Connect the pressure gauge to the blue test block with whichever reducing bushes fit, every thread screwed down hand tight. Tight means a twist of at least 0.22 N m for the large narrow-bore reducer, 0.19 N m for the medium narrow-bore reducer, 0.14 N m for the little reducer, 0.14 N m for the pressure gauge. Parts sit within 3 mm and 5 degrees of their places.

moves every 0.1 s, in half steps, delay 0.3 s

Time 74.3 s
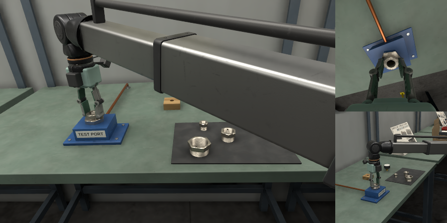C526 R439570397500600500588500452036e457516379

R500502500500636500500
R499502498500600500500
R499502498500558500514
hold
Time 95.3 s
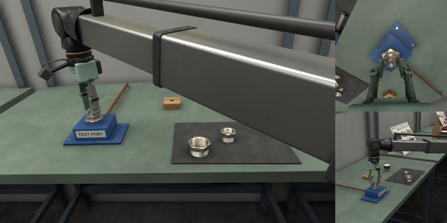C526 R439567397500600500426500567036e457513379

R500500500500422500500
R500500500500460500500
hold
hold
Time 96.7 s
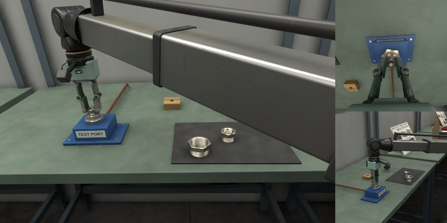C526 R439566397500600500402500518024e457513379

R500500500500644500500
R500500500500642500500
R500500500500642500500
R500500500500644500500
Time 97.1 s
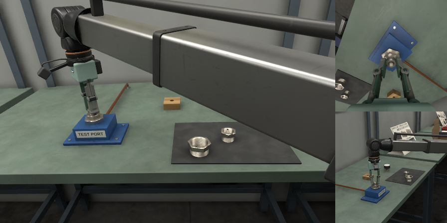C526 R439566397500600500450500587024e457513379

R500500500500644500500
R500500500500644500500
R500500500500644500500
R500500500500644500500
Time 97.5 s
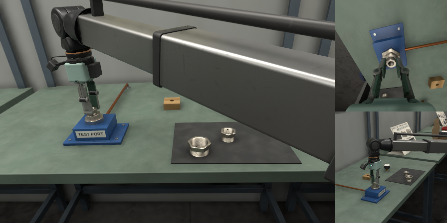C526 R439566397500600500533500594024e457513379

R500500500500644500500
R499500498500642500500
R499500498500642500500
R499500498500644500500
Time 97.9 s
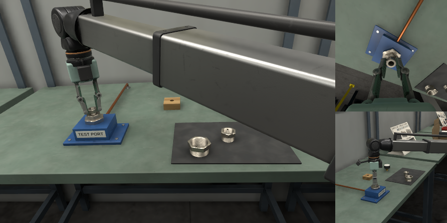C526 R439567397500600500594500535024e457513379

R499500498500644500500
R500500500500644500500
R500500500500644500500
R499500498500644500500
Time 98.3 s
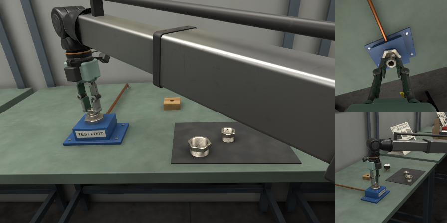C526 R439567397500600500588500452024e457513379

R499500498500636500500
R499500498500600500500
R499500498500556500512
R500500500500522500500
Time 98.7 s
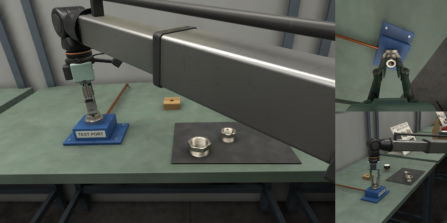C526 R439567397500600500520500402024e457513379

hold
hold
R500500500500492500500
R500500500500450500500
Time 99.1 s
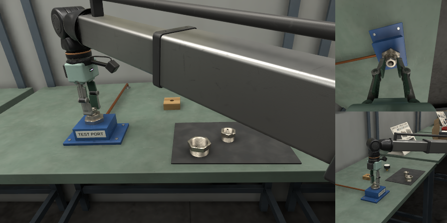C526 R439567397500600500475500403036e457513379

R500500500500404500500
R500500500500368500500
R500500500500356500500
R500500500500354500500
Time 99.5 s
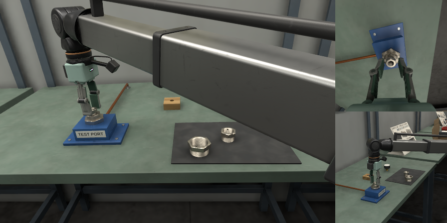C526 R439567397500600500482500402036e457513379

R500500500500354500500
R500500500500352500500
R500500500500352500500
R500500500500352500500
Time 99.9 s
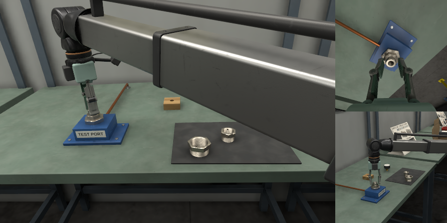C526 R439567397500600500560500420036e457513379

R500500500500354500500
R500500500500354500500
R500500500500352500500
R500500500500352500500
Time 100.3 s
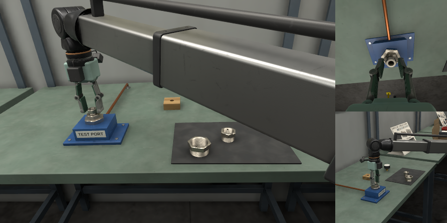C526 R439567397500600500600500496036e457513379

R500500500500352500500
R500500500502354499500
R500500500502354499500
R500500500500352500500
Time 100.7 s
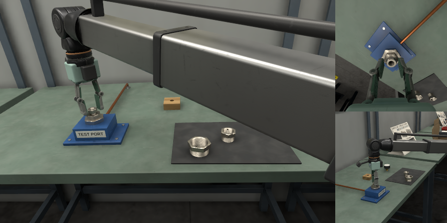C526 R439567397500600500566500575036e457513379

R500500500500352500500
R500500500500352500500
R500500500500352500500
R500500500500352500500
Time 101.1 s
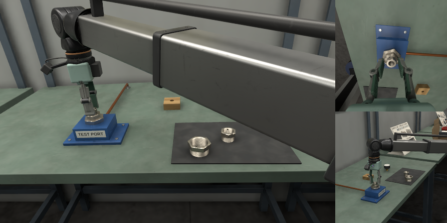C526 R439567397500600500483500599036e457513379

R500500500500356500500
R500500500500366500500
R500500500500382500463
R500500500500420500500
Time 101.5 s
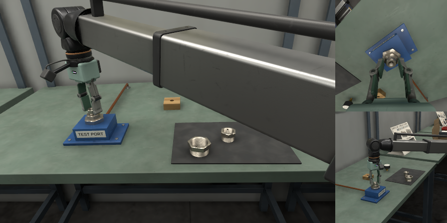C526 R439567397500600500413500549036e457513379

hold
hold
hold
hold
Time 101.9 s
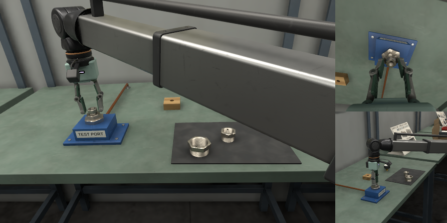C526 R439567397500600500401500484036e457513379

hold
hold
R498500501500548500500
R498500501500596500500
R500500500500632500500
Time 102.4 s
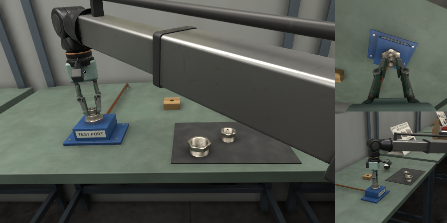C526 R439567397500600500403500474024e457513379

R500500500500640500500
R500500500500642500500
R500500500500644500500
R500500500500644500500
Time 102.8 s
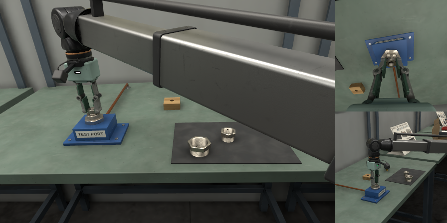C526 R439567397500600500404500528024e457513379

R500500500500644500500
R500500500500644500500
R500500500500644500500
R500500500500644500500
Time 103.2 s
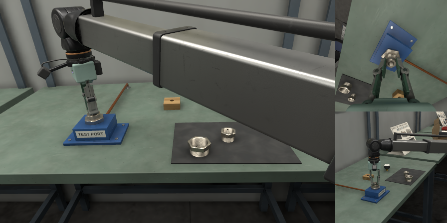C526 R439567397500600500459500591024e457513379

R500500500500642500500
R500500500500642500500
R500500500500644500500
R500500500500644500500
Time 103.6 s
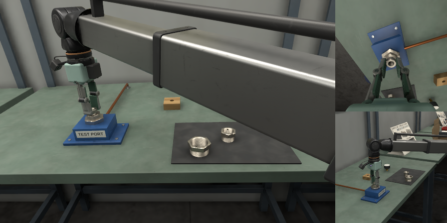C526 R439567397500600500544500590024e457513379

R499500498500644500500
R499500498500644500500
R499500498500644500500
R499500498500642500500
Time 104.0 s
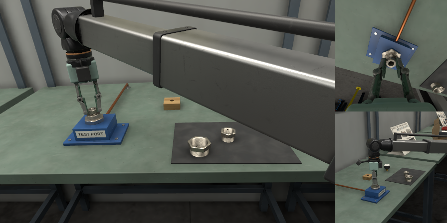C526 R439567397500600500593500536024e457513379

R499500498500642500500
R499500498500644500500
R499500498500644500500
R499500498500644500500
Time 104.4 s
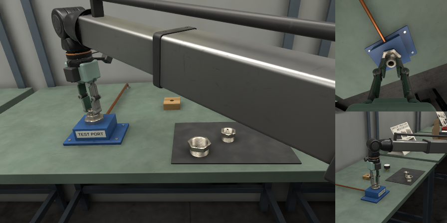C526 R439567397500600500582500443024e457513379

R499500498500636500500
R499500498500600500500
R497500499500558500512
hold
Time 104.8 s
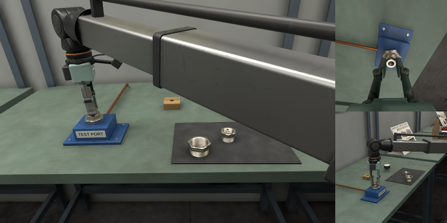C526 R439567397500600500510500400024e457513379

hold
R500500500
R503500501500492500500
R503500501500450500500
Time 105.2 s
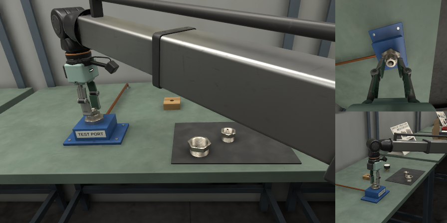C526 R439567397500600500474500403037e456513379

R501500502500404500500
R500500500500368500500
R500500500500356500500
R500500500500352500500
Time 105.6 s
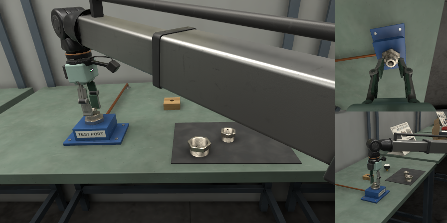C526 R439567397500600500490500401036e456513379

R500500500500352500500
R500500500500354500500
R500500500500354500500
R500500500499354498500
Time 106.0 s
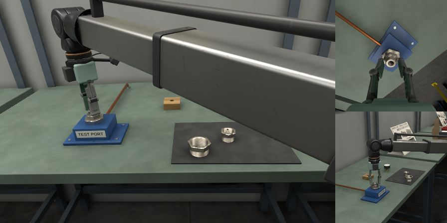C526 R439567397500600500568500427036e457513379

R500500500499352498500
R500500500499352498500
R500500500500352500500
R500500500500352500500
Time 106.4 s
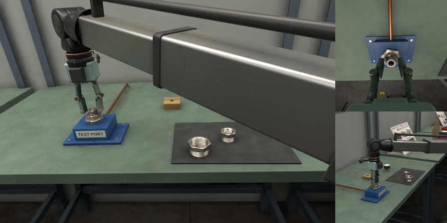C526 R439567397500600500600500496036e457513379

R500500500500352500500
R500500500500354500500
R500500500500354500500
R500500500500354500500
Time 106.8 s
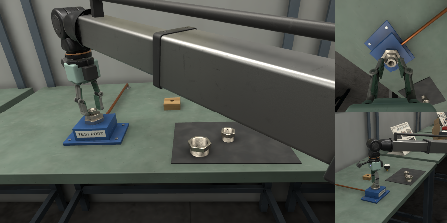C526 R439567397500600500557500582036e457513379

R500500500500352500500
R500500500500352500500
R500500500500352500500
R500500500500352500500
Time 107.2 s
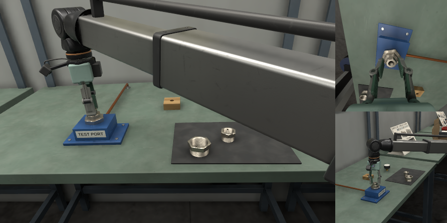C526 R439567397500600500473500596036e457513379

R500500500500354500500
R500500500500364500500
R500500500500382500463
R500500500500422500500
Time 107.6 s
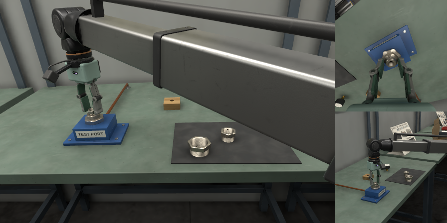C526 R439567397500600500408500539036e457513379

hold
R500500500500488500500
hold
hold
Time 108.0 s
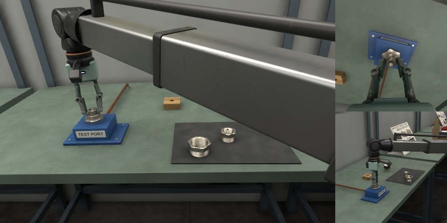C526 R439567397500600500403500476025e457513379

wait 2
R500500500500548500500
R500500500500596500500
R500500500500632500500
R500500500500642500500
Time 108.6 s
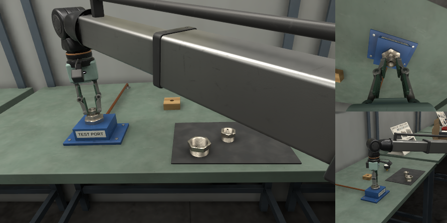C526 R439567397500600500404500474024e457513379

R500500500500644500500
R500500500500644500500
R500500500500642500500
R500500500500642500500
